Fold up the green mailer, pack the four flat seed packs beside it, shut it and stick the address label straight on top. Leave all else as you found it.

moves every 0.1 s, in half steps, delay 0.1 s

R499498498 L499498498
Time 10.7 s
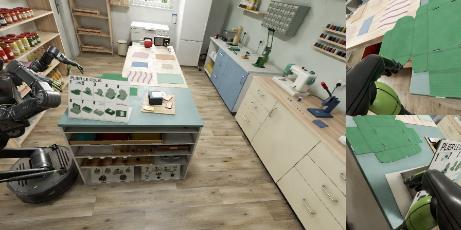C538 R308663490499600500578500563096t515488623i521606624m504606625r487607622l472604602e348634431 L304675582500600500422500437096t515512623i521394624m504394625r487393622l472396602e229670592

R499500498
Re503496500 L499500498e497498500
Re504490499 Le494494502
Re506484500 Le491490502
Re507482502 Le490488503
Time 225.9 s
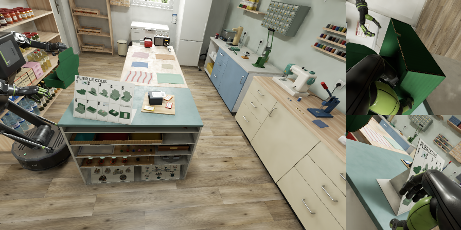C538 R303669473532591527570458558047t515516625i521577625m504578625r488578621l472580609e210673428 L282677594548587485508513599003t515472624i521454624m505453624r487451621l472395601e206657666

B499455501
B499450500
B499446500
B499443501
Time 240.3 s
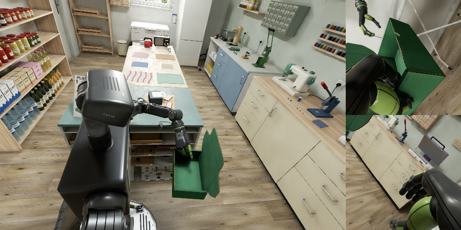C538 R561668272533590528569457559047t515516625i521577625m504578625r488578621l472580609e471673225 L538676392549586486507512599003t516472624i521454624m504453624r488452622l472395601e464657464

B552498517
B551498517
B545499515
B535499511
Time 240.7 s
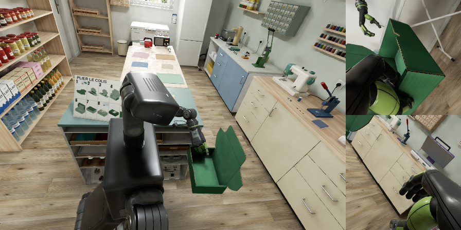C538 R593669282530591529566458563047t515516625i521577625m504578625r488578621l472580609e505673231 L562678401548587489501512599003t516472624i521454624m504453624r488452622l472395601e483657469

B523499508
B511500504
B506501505
B511503512
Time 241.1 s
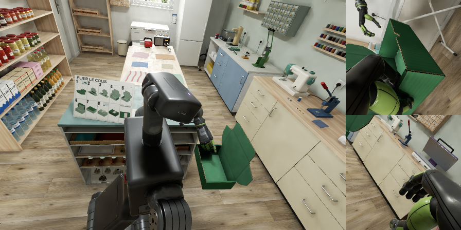C538 R602669286529591530565458564047t515516625i521577625m504578625r488578621l472580609e513673233 L569677404549587490499512599003t516472624i521454624m504453624r488452622l472395601e487657471

B522506522
B532509532
B540511540
B547513547
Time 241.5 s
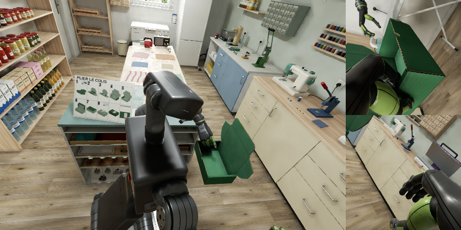C538 R615669301527591532559458569047t515516625i521577625m504578625r488578621l472580609e535673243 L573677416550587494491512599003t516472624i521454624m504453624r488452622l472395601e487658477

Lt504471489r500502499 B552515553
B555517557
B557517559
B558517560
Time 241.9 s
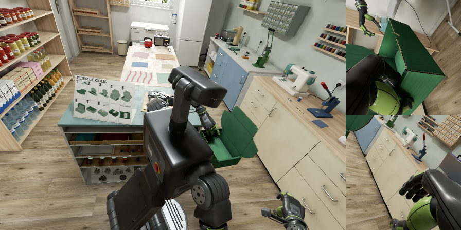C538 R641669336521591536547458577047t515516625i521577625m504578625r488578621l472580609e573673267 L581677443550587502475512596003t516472624i521454624m504453624r487452622l472395601e485657489

B557517559
B555517556
B551515552
B546513547
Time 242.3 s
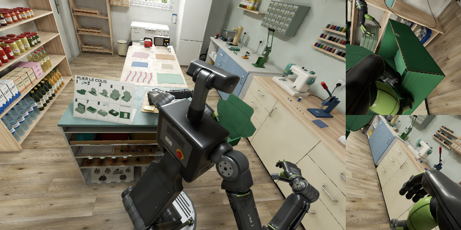C538 R662669379514591539533458585047t515516625i521577625m504578625r488578621l472580609e606673297 L584678473549587511458512590003t516472624i521454624m504453624r487452622l472395601e481657501

B539511540
B531509531
B522506522
B512503513
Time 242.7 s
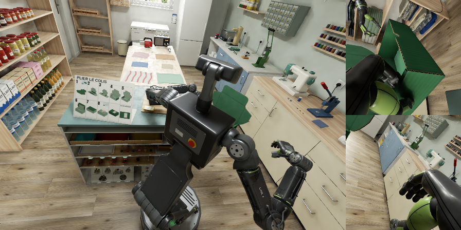C538 R670669408510591541523458588047t515516625i521577625m504578625r488578621l472580609e622673317 L582678492547587516449513585003t516472624i521454624m504453624r487452622l472395601e477657508

hold
hold
hold
hold
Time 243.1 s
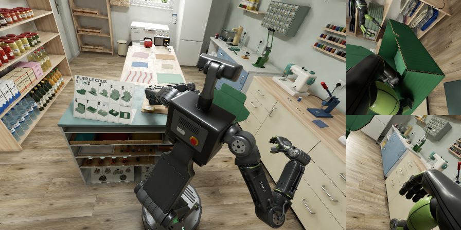C538 R671669410510591541522458588047t515516625i521577625m504578625r488578621l472580609e623673319 L581677494547587517447512584003t516472624i521454624m504453624r487452622l472395601e477657508

hold
hold
hold
hold
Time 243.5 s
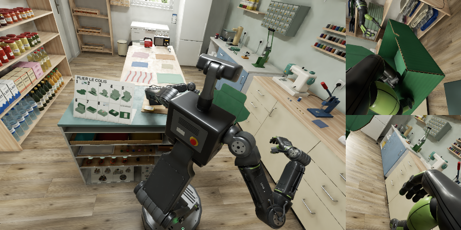C538 R671669411509591541522458588047t515516625i521577625m504578625r488578621l472580609e623673319 L582677494547587517447512584003t516472624i521454624m504453624r487452622l472395601e477657508

L489498509500504500500
L481498524500508500500
L470500539499512498500
L463500550500516500500
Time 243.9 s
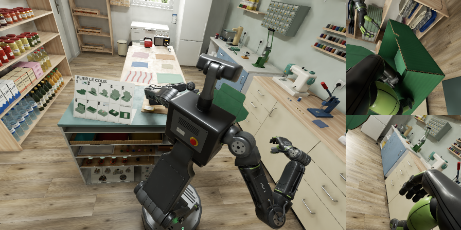C538 R671669411510591541522458588047t515516625i521577625m504578625r488578621l472580609e623673319 L579677498548587515451512586003t516472624i521454624m504453624r487452622l472395601e475655508

L462498554502518499500
L463498555502518499500
L466498555500516500500
L468496559500516500500
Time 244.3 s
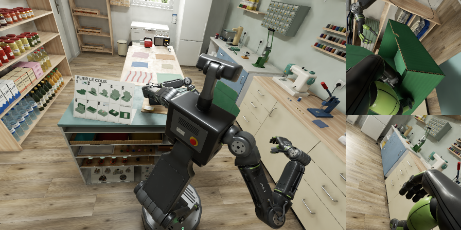C538 R671669411510591541522458588047t515516625i521577625m504578625r488578621l472580609e623673319 L571678510550586509463512592003t516472624i521454624m504453624r487452622l472395601e472653508

L468498559500518500500
L469502556500518500500
L470504554501516502500
L470508554501516502500
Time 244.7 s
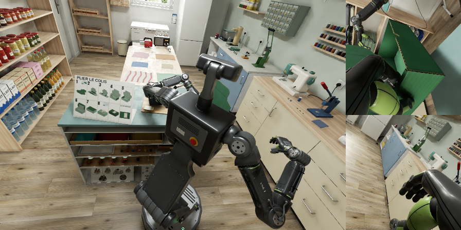C538 R671669411510591541522458588047t515516625i521577625m504578625r488578621l472580609e623673319 L564678522551586502475512596003t516472624i521454624m504453624r487452622l472395601e476653510

L470514554500516500500t502471488m502512492r501503499
L473520555500516500500
L475526553501516502500
L476528552501516502500
